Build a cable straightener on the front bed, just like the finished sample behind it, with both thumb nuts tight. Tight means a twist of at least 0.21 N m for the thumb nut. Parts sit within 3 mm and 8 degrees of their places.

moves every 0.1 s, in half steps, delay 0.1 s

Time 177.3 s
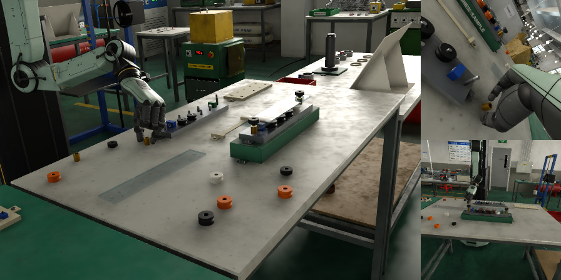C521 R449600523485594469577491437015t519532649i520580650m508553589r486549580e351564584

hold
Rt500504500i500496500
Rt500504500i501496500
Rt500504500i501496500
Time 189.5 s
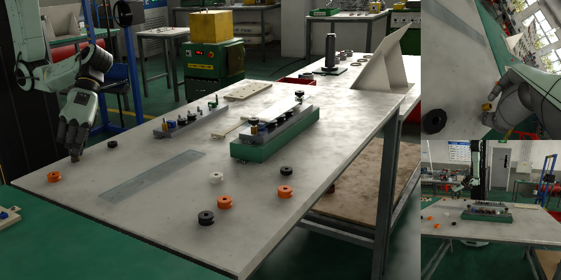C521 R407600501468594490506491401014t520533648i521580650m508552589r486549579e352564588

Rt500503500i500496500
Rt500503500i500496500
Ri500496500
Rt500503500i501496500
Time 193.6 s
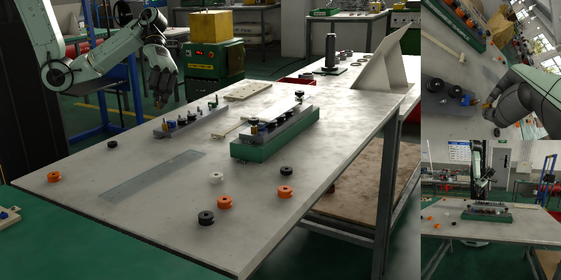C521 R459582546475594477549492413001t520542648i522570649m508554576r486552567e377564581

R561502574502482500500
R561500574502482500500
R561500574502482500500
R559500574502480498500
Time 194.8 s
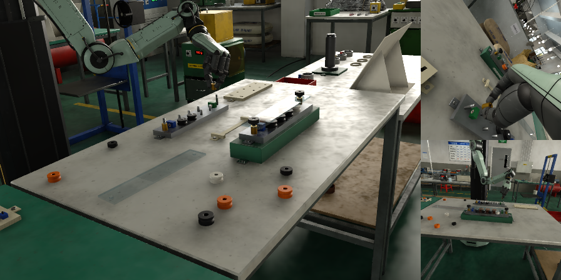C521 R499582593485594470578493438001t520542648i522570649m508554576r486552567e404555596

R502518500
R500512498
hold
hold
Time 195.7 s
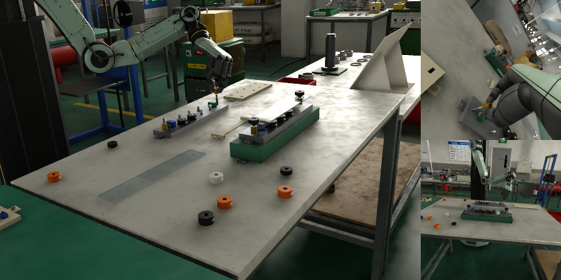C521 R499587594486595471579493439001t520542648i522570649m508554576r486552567e403555596

R498504500
R498504500
R500504500
R500504500
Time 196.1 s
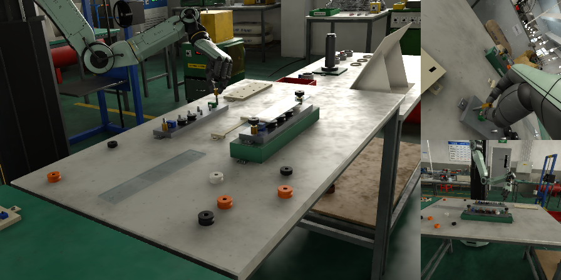C521 R499588594486595471579493439001t520542648i522570649m508554576r486552567e403555596

hold
R500500500
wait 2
R500502500
R500506500
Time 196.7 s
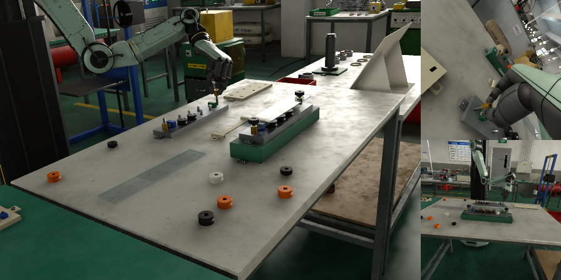C521 R499588594486595471579493439001t520542648i522570649m508554576r486552567e403555596

R500508500
R500506500
hold
hold
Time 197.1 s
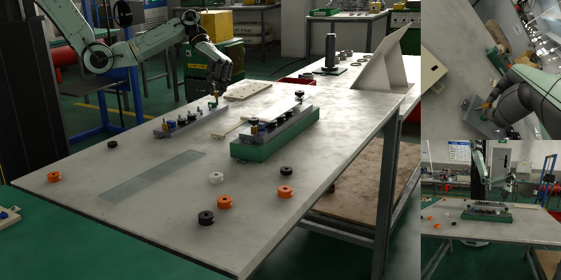C521 R499590594486595471579493439001t520542648i522570649m508554576r486552567e402555596

hold
R498506500
R498512500
R500516500
R498516500
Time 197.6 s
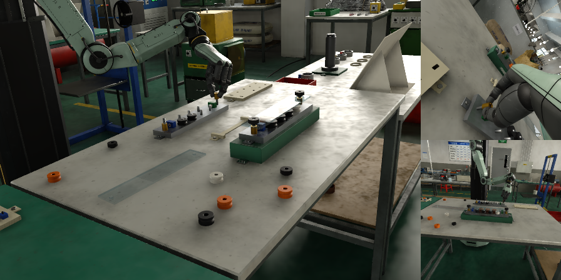C521 R499591594486595471579492439001t520542648i522570649m508554576r486552567e402555596

R498514500
R500514500
R500514500
R500512500
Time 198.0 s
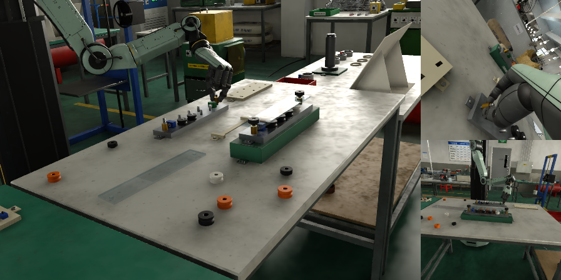C521 R499595594486595471579493439001t520542648i522570649m508554576r486552567e401556596

R500508500
hold
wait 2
R500498500t501508497i501491497
R500496500t500499500i500499500
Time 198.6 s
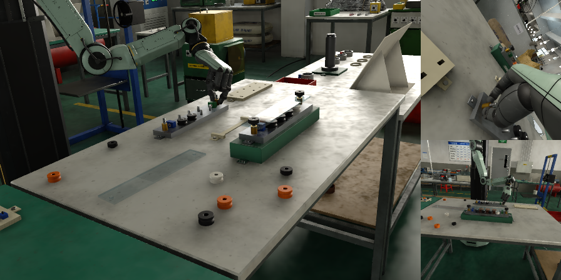C521 R499596594486595471579493439001t520542648i522570649m508554576r486552567e401556595

R498496500i500501500
R498496500
Rt500499500i500501500
R500496500
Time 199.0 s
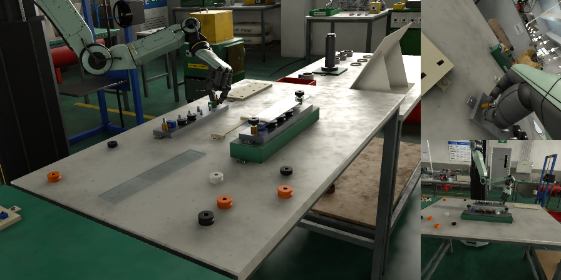C521 R499596594486595471579493439003t520540648i521572650m508554576r486552567e401556595

R500490500t500495500i499504500m500500501r500500501
R500482500t500494500i499507499m500501504r500498505
R500474498i499507500m500499508r500497508
R500470498i500504500m500496507r500497508
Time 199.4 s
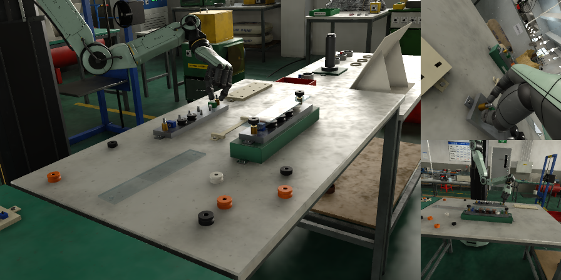C521 R499593594486595471579493439011t520535648i521577649m508554579r486550570e401556596

R498466498t500498501i500501501m500499507r500499506
R498462500m500500506r500500504
R500458500r500500503
R502460502
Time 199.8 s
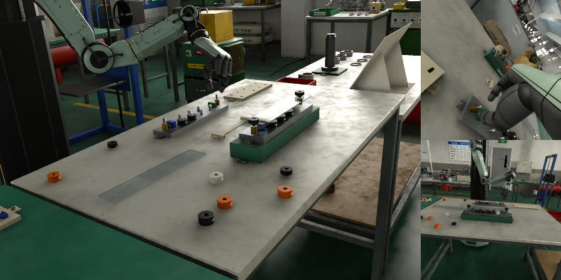C521 R499585594486595471579492439014t520533649i521580650m508552588r486548578e403555596

R502470502
R502480500
R500490500
hold
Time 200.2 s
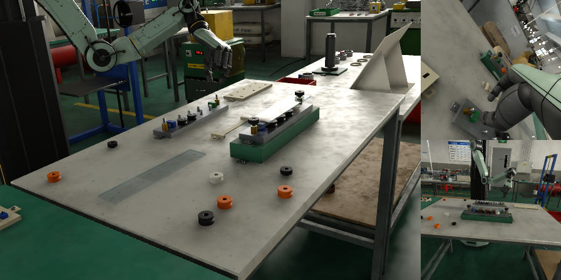C521 R499579594486595471579492439014t520533649i521580650m508552589r486548580e405554597

hold
hold
B504500500
B515500500
B528500500
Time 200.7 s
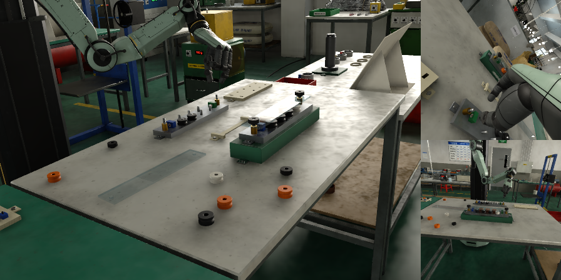C521 R500578594486595471579492439014t520533649i521580650m508552589r486548580e405554597

B538500500
B541500500
B537500500
B525500500
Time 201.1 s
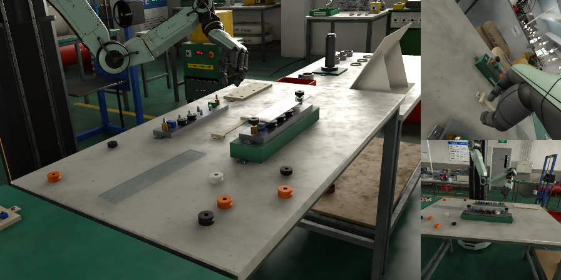C521 R513579582486595471579493439014t520533649i521580650m508552589r486548580e417554587

B511500500
hold
hold
hold
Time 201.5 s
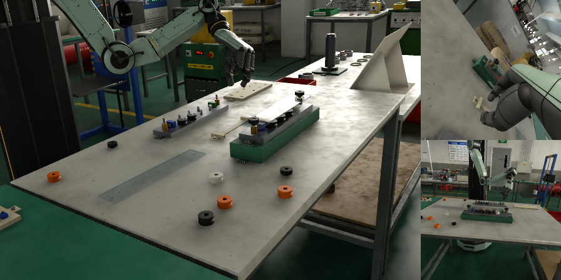C521 R516579580486595471579493439014t520533649i521580650m508552589r486548580e422554582

hold
R500502482t500499500i500501500
R492500465t500496500i499504500
R483500442t500492500i499507500
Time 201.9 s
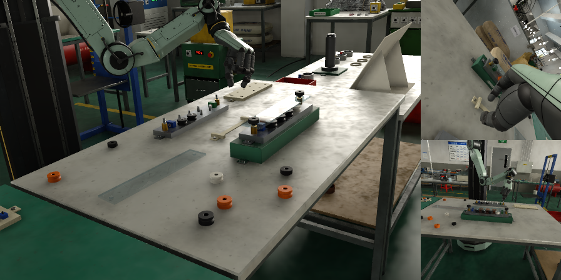C521 R516579577486595471579493439015t520532649i521580650m508552589r486548580e422554582

R477502422500498500500t500492500i499508500
R470504411
R466504411500498500500
R466502413
